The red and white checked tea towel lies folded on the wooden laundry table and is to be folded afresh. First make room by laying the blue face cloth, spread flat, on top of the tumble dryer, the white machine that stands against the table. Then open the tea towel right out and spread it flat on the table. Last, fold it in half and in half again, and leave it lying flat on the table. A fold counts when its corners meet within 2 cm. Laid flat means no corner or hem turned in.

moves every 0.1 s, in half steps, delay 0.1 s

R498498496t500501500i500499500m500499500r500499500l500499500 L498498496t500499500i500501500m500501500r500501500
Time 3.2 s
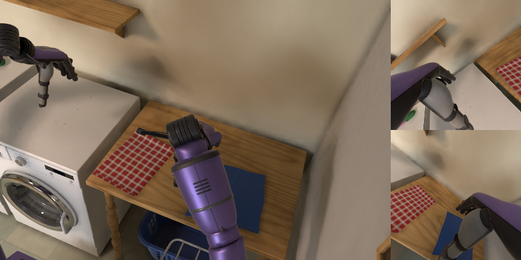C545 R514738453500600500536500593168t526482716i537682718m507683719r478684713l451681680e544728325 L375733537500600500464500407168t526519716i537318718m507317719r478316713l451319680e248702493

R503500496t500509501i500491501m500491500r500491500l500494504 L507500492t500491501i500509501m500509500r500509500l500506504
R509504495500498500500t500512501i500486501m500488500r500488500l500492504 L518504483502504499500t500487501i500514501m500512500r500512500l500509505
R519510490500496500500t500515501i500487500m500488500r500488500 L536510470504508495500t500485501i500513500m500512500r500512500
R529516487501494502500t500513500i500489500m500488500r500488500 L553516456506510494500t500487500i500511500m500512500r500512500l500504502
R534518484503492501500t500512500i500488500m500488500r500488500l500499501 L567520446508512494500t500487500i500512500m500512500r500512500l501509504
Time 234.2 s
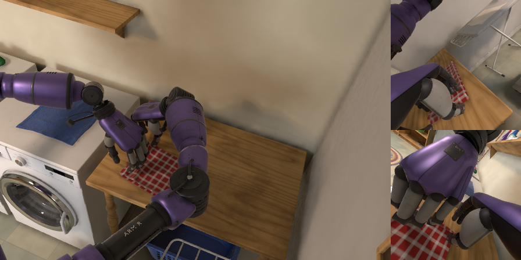C545 R469789523500600500412500548051t526544718i537620720m507621720r478621712l452625691e512704392 L448789487500600500413500549050t526456717i537380719m507380719r478379713l452376691e304699484

hold
hold
L497498499
hold
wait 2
R498506496 L500506496
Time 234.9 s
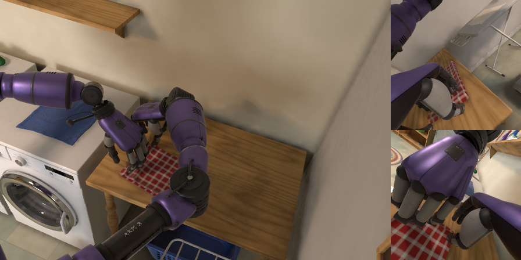C545 R469789523500600500412500548051t526544718i537620720m507621720r478621712l452625691e512704392 L448789487500600500413500549050t526456717i537380719m507380719r478379713l452376691e304700485

R498516496 L500516496
R500522496 L498522496
R500522496 L498522496
R499518494 L497520495
R499514494 L499518494e516526492
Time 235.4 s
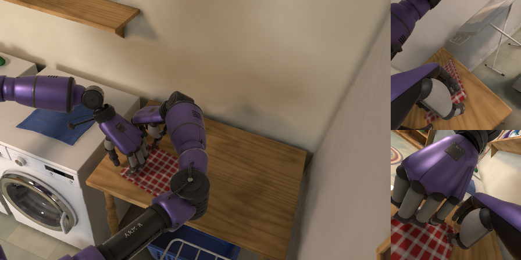C545 R469795523500600500412500548051t526544718i537620720m507621720r478621712l452625691e512707392 L448794486500600500413500549050t526456717i537380719m507380719r478379713l452376691e304702485

R500508496
R499502498 L499500498
hold
Rt500505500i500494500m500495500r500496500l500496500 Lt500497500i500504500m500504500r500504500l500504500
Rt500506500i500493500m500494500l500495500 Lt500496500i500505500m500505500r500505500l500505500
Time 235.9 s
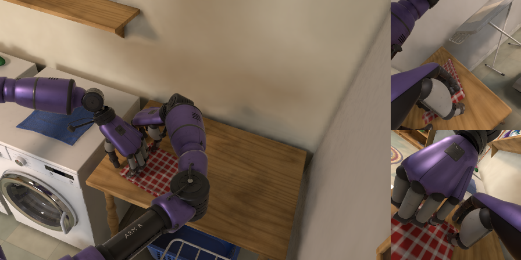C545 R468797523500600500412500548050t526544718i537620720m507620720r478621712l452625691e512708392 L448797486500600500413500549050t526456717i537380719m507380719r478379713l452376691e305703484

Ri500493500m500494500r500496500l500495500 Li500505500m500505500r500505500l500505500
Rt500505500i500493500m500494500r500496500l500495500 Lt500497500i500505500m500505500r500505500l500505500
Rt500505500i500493500m500494500r500496500l500495500 Lt500497500i500505500m500505500r500505500l500505500
Rt500505500i500493500m500494500r500496500l500494500 Lt500497500i500505500m500505500r500505500l500506500
Rt500505500i500493500m500494500r500496500l500494500 Lt500497500i500506500m500505500r500505500l500506500
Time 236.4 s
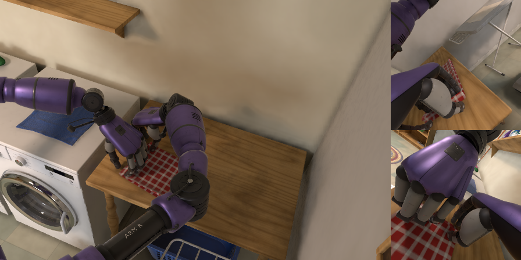C545 R469797523500600500412500548031t526552718i536607720m507610720r478613712l451616691e513708392 L448797486500600500413500549035t527451717i536389720m507389719r478388713l452384691e304703484

Rt500505500i500493500m500494500r500496500l500494500 Lt500496500i500506500m500505500r500505500l500506500
Rt500506499i500493499m500494499r500496500l500494500 Li500506500m500505500r500505500l500506500
Rt500506499i500493499m500494499r500496500l500494500 Lt499496500i500506500m500505500r500505500l500506500
Rt500505500i500494500m500495500r500496500l501494500 Lt499496500i500506500m500505500r500505500l500506500
Rt500504500i500495500m500496500r500496500l501494500 Lt500496500i500506500m500505500r500505500l500506500
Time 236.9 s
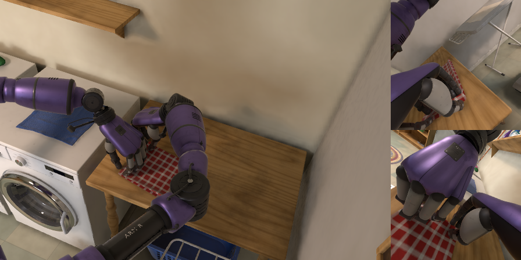C545 R469797523500600500412500548013t527559717i537596719m507600719r478607712l451606691e513708392 L448797486500600500413500549021t526445717i536398720m507397719r478396713l451395691e304703484

Rt500504500i500494500m500495500r500496500l500494500 Lt500496500i500506499m500505500r500505500l500506500
Rt500505500i500494500m500495500r500496500l500495500 Lt500496500i500507499m500505500r500505500l500506500
Rt500505500i500494499m500495500r500496500l500494500 Lt500495500i500506500m500505500r500505500l501506500
Rt500505500m500495500r500495500l500494500 Lt500495500i500505500m500505500r500505500l501506500
Rt500507499i500497499m500495500r500495500l500494500 Lt500495500i500506500m500505500r500505500l500505500
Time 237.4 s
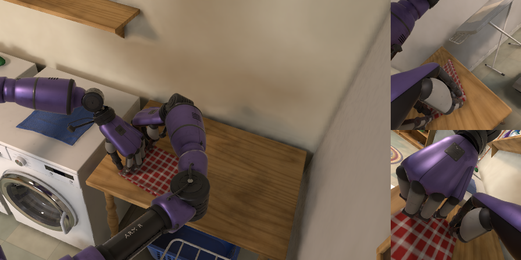C545 R469797523500600500412500548001t527564718i537590720m507593719r478600713l452596691e513708392 L448797486500600500413500549006t526439717i537408720m507405719r478404713l452405691e304703484

Rt500503499m500499500r500494500 Lt500495500m500505500r500505500
Rt500512496i499491497m500497498r500491500 Lt500495500m500506499r500505500
Rt501522493i499487495m500495497 Lt500493500
Rt502528491i498484494m500493497r500495500 Lt500496499m500503499
Rt502527491 Lt500488496i500507497m500503498
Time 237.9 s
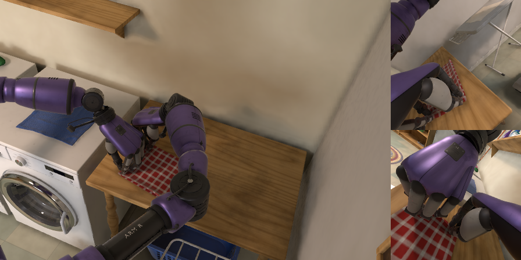C545 R468796523500600500412500548000t527567718i537590720m507589719r478589713l452591691e513708392 L448796486500600500413500549000t527435719i537410720m507411720r478412713l452408691e304703484

Lt501479493i499512495m500506497
Rt502526491 Lt502472490i498515494m501508496
hold
hold
hold
R497494499498500496500 L496492497498500496500
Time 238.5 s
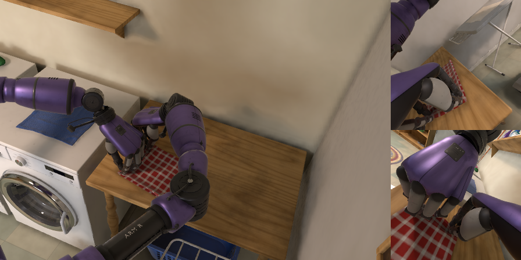C545 R468796523500600500412500548000t527568718i536591721m507589719r478588713l452591691e513708392 L448796486500600500413500549000t526433718i536410720m507411719r478412713l452408691e304703484

R494484501495500491500 L493484499496500493500
R489470506492500486500 L487472505492500486500
R484458508490500481500e431462562 L482462505488500482500
R483454511490500476500 L480460509486500478500
R477458512489500474500 L478464510485500476500
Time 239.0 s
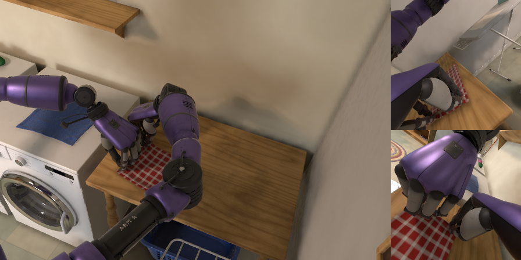C545 R467790524511599492413513548000t527569718i536591721m507589719r478588713l452591691e507701397 L447790487512599494414514549000t526433718i536410720m507411719r478412713l452408691e296706488

R474476514488500473500 L473480512483500477500e454572507
R468494517488500473500 L467498515482500478500
R463506520489500474500 L462514518482500480500
R462514518490498473500 L460524519485500481500
R465516514492498477500 L466524516486500482500
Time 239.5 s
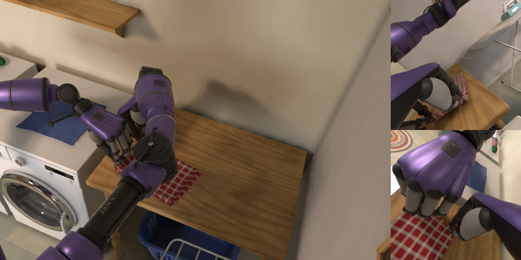C545 R460788528532592479419538545000t527569718i536591721m507588719r478588713l452591691e486693412 L440787491535592483420539545000t526432718i536410720m507411719r478412713l452408691e276723491

R468516512495498482500 L471522513489500488500
R475514509500498487500 L476520510492500493500
R482514505500498491500 L480518506494502497500e511532492
R486510503 L486514503e520516494
R490506498 L492506502498500501500
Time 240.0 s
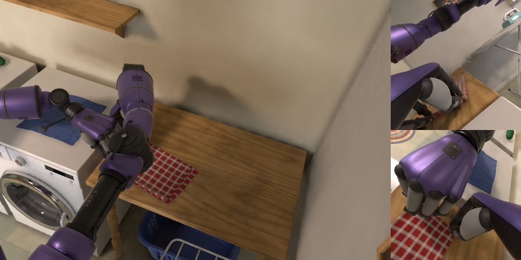C545 R454793531543586474424550541000t527570718i536592721m507588719r478588713l452591691e466696422 L433792494545586476425551543000t526432718i536410720m507411719r478412713l452408691e266738489

R496498497504500498500
R500496496 L498500496
hold
hold
hold
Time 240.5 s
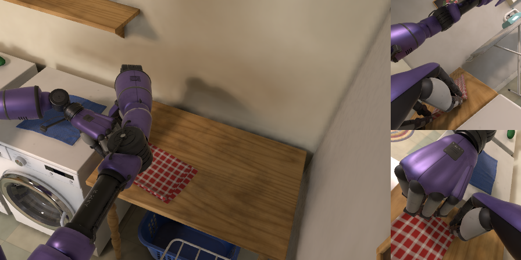C545 R453793531544586475424550542000t527570718i536592721m507588719r478588713l452591691e465696422 L433793495544586476425551542000t526432718i536410720m507411719r478412713l452408691e266739489

hold
hold
hold
hold
hold
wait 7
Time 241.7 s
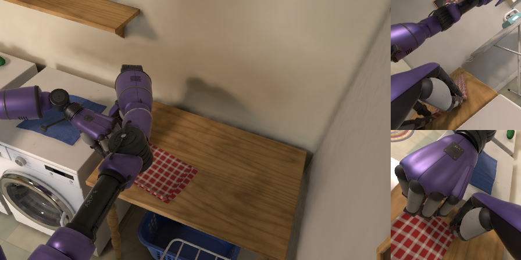C545 R453793531544586475424550542000t527570718i536592721m507588719r478588713l452591691e466696422 L433793495544586476425550542000t526432718i536410720m507411719r478412713l452408691e266739489

hold
hold
hold
hold
hold
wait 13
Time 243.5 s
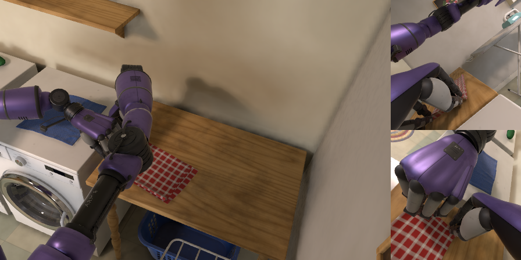C545 R453793531544586475424550542000t527570718i536592721m507588719r478588713l452591691e466696422 L433793495544586476425550542000t526432718i536410720m507411719r478412713l452408691e266739489

hold
hold
hold
hold
hold
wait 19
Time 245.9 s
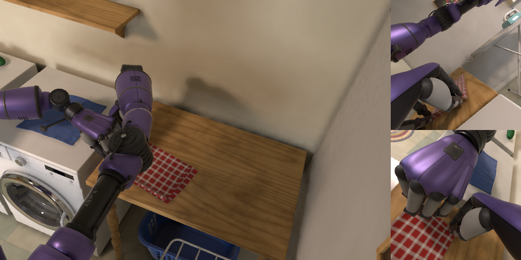C545 R453793531544586475424550542000t527570718i536592721m507588719r478588713l452591691e466696422 L433793495544586476425550542000t526432718i536410720m507411719r478412713l452408691e266739489

hold
hold
hold
hold
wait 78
R503482494504500503500 L502484495501500502500
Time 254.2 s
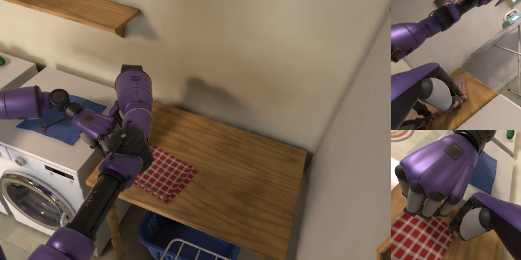C545 R453793531544586475424550542000t527570718i537592721m507588719r478588713l452591691e466696422 L433793495544586476425550542000t526432718i536410720m507411719r478412713l452408691e266739489

R509464491506500508500 L505466493502500504500
R519436485508500516500e525492487 L511440487503500505500
R526418484512500523500e548488475 L518420483504500507500
R532404483515500528500e559492471 L522408482506500508500
R537402480513502529500e554496469 L527402479506500508500
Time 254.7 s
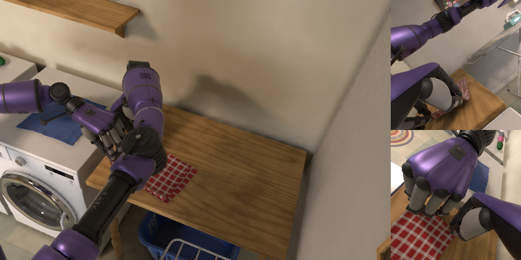C545 R456782530536592482420540544000t527570718i536591721m507588719r478588713l452591691e480689414 L435782493541588477423547543000t526432718i536410720m507411719r478412713l452409691e268730491

R544406477510502527500 L534404475
R549412472508502523500 L539412470502500504500e560452498
R556422468505502518500 L546422467e565458495
R564424464503502514500 L553424463502500499500e568466491
R563424462502502512500e512496489 L555422459e572470487
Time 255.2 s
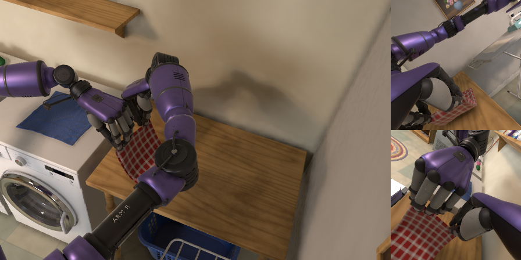C545 R466758524516599494414517548000t527570718i536591721m507588719r478588713l452591691e503683398 L445758488536591479421542544000t526432718i536410720m507411719r478412713l452409691e279711492

R563424462501502511500e507494492 L557422458501500497500e570472483
R564424464501502511500e503496496 L557422458501500497500e571472480
R565428461501502511500 L557426458e575474478
R565428461501502511500 L557428458501500497500e573476475
R563428457503500510500 L556428457e569478472
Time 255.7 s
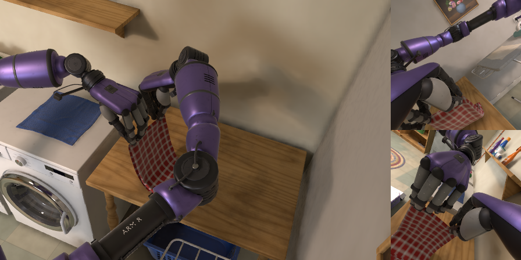C545 R483738514505600499413505550000t527570718i536591721m507588719r478588713l452591691e516678383 L461738478535591478421541545000t526432718i536410720m507411719r478412713l452409691e295698488

R566434454502502508500 L558432451500500496500e570480470
R567442451501502506500 L560438447
R569444447502502508500 L562444447500500496500
R570446445500502509500 L560446443499500494500
R571446442500502509500e499496503 L561446440e570494461
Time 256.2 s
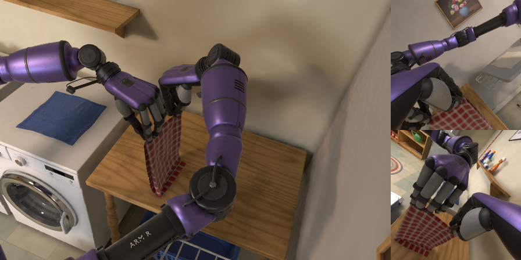C545 R500721502497600504414495551000t527570718i536591721m507588719r478588713l452591691e526676370 L478721466535591477422542547000t526432718i536410720m507411719r478412713l452409691e313688480

R569448443501502506500e498492501 L561448440501500493500e571490455
R567450444501502506500e496496505 L559448441500500491500e570494456
R565456443501502506500e496498509 L558454442499500494500e569498454
R559468444501502506500e498502505 L553466442e562502455
R551478443500500504500e499506503 L547478439500498496500e554508457
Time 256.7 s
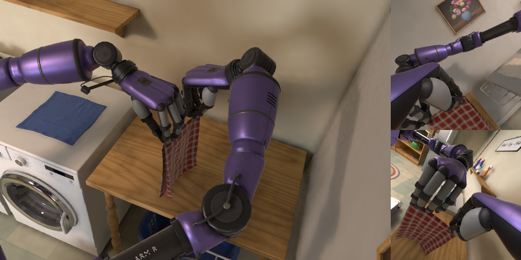C545 R518708487489599508416487553000t527570718i536591721m507588719r478588713l452591691e532675357 L495708452538589475425545548000t526432718i536410720m507411719r478412713l452409691e330682468

R546490442499500503500e503510501 L541488437e547512461
R541494442499500503500e503508496 L536494440500500496500e544512463
R541498442500500504500 L535498438
R542498442500500504500 L535498438
R540498443500500504500 L533496439
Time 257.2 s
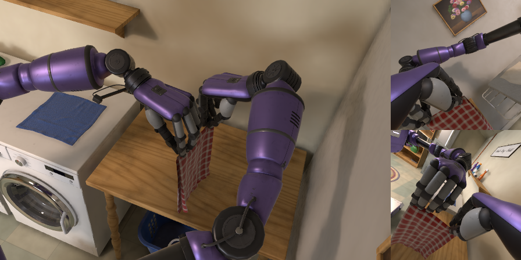C545 R531705472486598511417482553000t527570718i536591721m507588718r478588713l452591691e539677343 L507705437538589474426546548000t526432718i536410720m507411719r478412713l452409691e341680458

R534496448500500504500 L529496444501500497500
R525496462 L520498457
R516500475 L512498471
R506500490 L503498485
R501498497
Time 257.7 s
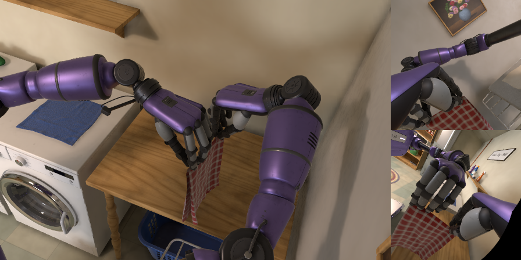C545 R539705460483598512418479553000t527570718i536591721m507588718r478588713l452591691e542681333 L515705425538589474426546549000t526432718i536410720m507411719r478412713l452408691e349680451

hold
R499498498500500500500
hold
hold
hold
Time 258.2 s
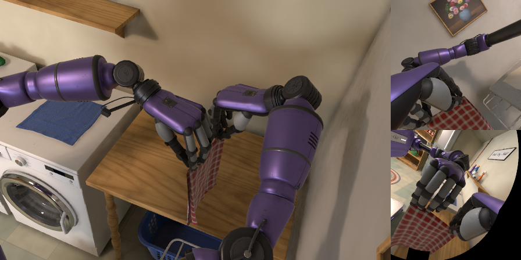C545 R539706460483598511418479553000t527570718i536591721m507588718r478588713l452591691e542681334 L516705425539588474426547548000t526432718i536410720m507411719r478412713l452409691e348680451

hold
hold
hold
hold
hold
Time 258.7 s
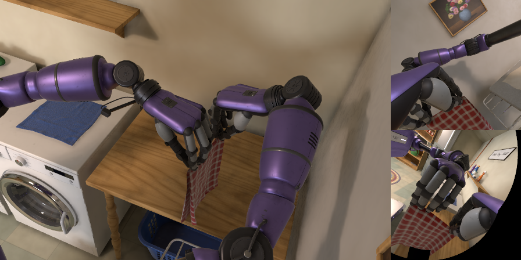C545 R539706460483598511418479553000t527570718i536591721m507588718r478588713l452591691e542681334 L516705425539588474426547548000t526432718i536410720m507411719r478412713l452409691e348680451

hold
hold
hold
hold
hold
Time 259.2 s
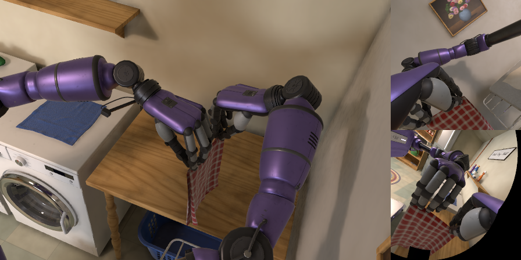C545 R539706460483598511418479553000t527570718i536591721m507588718r478588713l452591691e542681334 L516705425539588474426547548000t526432718i536410720m507411719r478412713l452409691e348680451

hold
hold
hold
hold
hold
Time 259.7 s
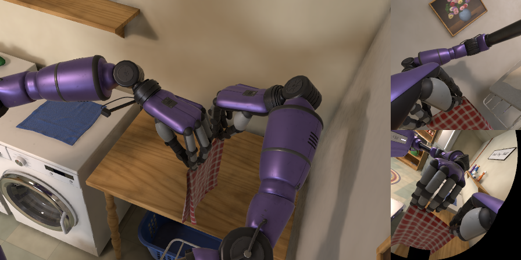C545 R539706460483598511418479553000t527570718i536591721m507588718r478588713l452591691e542681334 L516705425539588474426547548000t526432718i536410720m507411719r478412713l452409691e348680451

hold
hold
R496504502 L494504497
R491512505 L488512499
R486524508e493506533 L484526504e498526510
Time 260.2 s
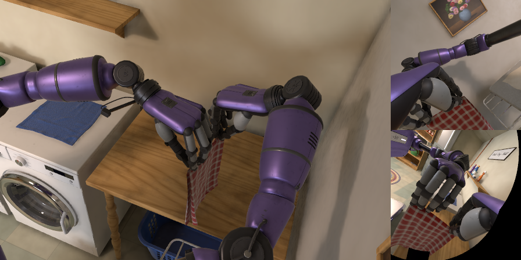C545 R539706460483598511418479553000t527570718i536591721m507588718r478588713l452591691e542681334 L515705425539588474426547548000t526432718i536410720m507411719r478412713l452408691e348680452

R481532510e494508531 L480534509e492530515
R474538516 L471538513500500500500
R467540520 L464540517501500502500
R455538526 L454538524502500504500
R447538533 L445536529501502506500
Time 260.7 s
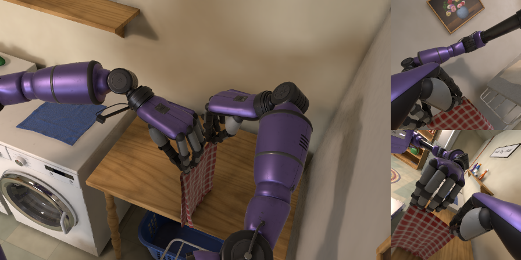C545 R534715463483598511418480553000t527570718i536591721m507588718r478588713l452591691e543684333 L511714428540588475426547548000t526432718i536410720m507411719r478412713l452409691e340684460

R444536535e490514541 L443534533501502506500e472524528
R444536535e490514546 L444536535502502508500
R444536535e490516549 L444536532503502510500
R444540535e489516547 L445538529503502510500
R444546535 L446546531503502510500
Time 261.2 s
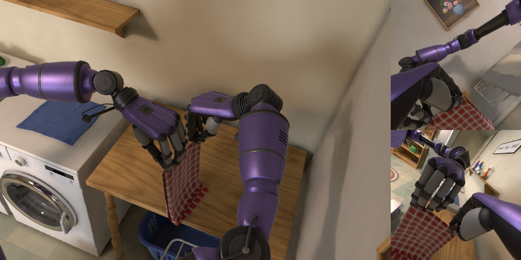C545 R519726473483598510418481553000t527570718i536591721m507588718r478588713l452591691e542687337 L495726439537591478424543549000t526432718i536410720m507411719r478412713l452408691e326686472

R447548533 L449548532503502510500
R449554532503500501500 L450554529504502512500
R448558530502500499500 L451558526504502512500e488530511
R449562532 L451560528506502511500e490530510
R451560531 L452560530506502511500e487532509
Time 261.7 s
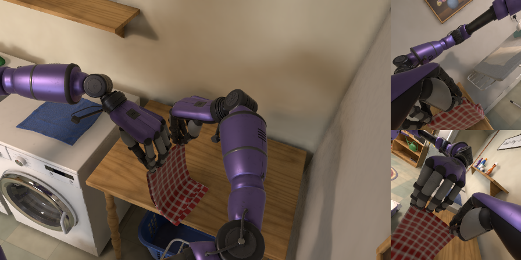C545 R504742483484598509417482553000t527570718i536591721m507588718r478588713l452591691e541692343 L480741448530593481421536551000t526432718i536410720m507411719r478412713l452409691e314691479

R450562529 L452562525504502512500e489536508
R451562531502502499500 L453560527504502512500e486532508
R451562531 L451560528506502511500e486532508
R451558531504500498500 L451558528505500509500e489532508
R452558530503500496500 L455558526505500509500e488534507
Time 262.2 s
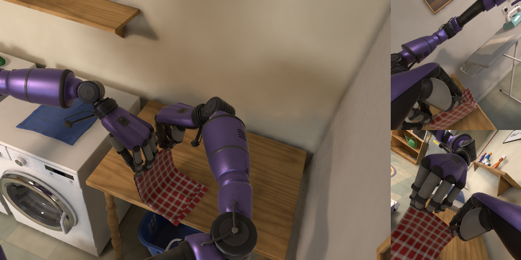C545 R492758491485599508417483554000t527570718i536591721m507588718r478588713l452591691e538697352 L468758456524596485420528553000t526432718i536410720m507411719r478412713l452409691e305695484

R453558527502500495500 L456558523503500510500e489538506
R456558528500500496500 L457558525503500510500e491538505
R456556528501502497500 L457556525504502507500e491538505
R456552528502502495500 L459552524504502507500e493540504
R459548529502500495500 L459550526504500507500e493540504
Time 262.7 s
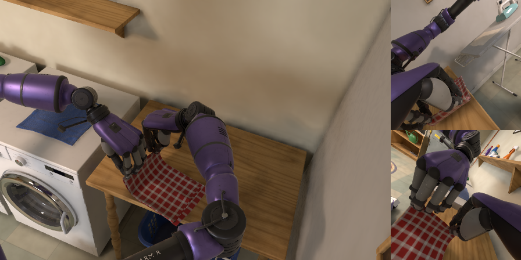C545 R478776500489599505417488554000t527570718i536591721m507588718r478588713l452591691e534701362 L454776465518598489418521554000t526432718i536410720m507411719r478412713l452409691e297700487

R461542534503500496500 L463544529e496536502
R468538537503500496500 L468538537503500505500
R471530540503500496500 L471530540
R470528541503502496500 L472530537501500506500
R472526542503502496500e453522566 L474526541
